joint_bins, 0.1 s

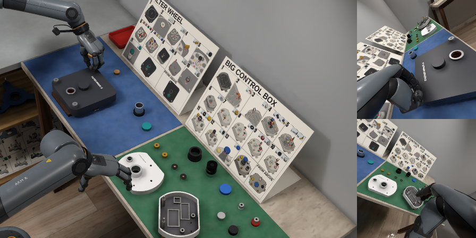R joints 77 120 -63 120 -78 60 -156, 465 -317 1095, 0 0 -100, 100 0 0, 96, tips 17 -13 122, 29 106 123, 6 107 125, -18 107 121. L joints 84 89 -92 91 134 -50 -54, 588 370 928, 1 0 -100, -56 83 0, 11, tips 17 -32 123, 25 -61 125, 6 -58 124, -14 -42 57. Torso joints 599. Base. Camera 291 -1117 2180, 30 64 -71, 93 -35 8

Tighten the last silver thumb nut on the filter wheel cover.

128 128 128 128 128 128 128 255 128 128 128 128 128 128 128 128 128 128 128 128 124 115 136 107 132 100 96 0 128 128 128 128 128 128 128 128 128 128 128 128 128 128 128 128
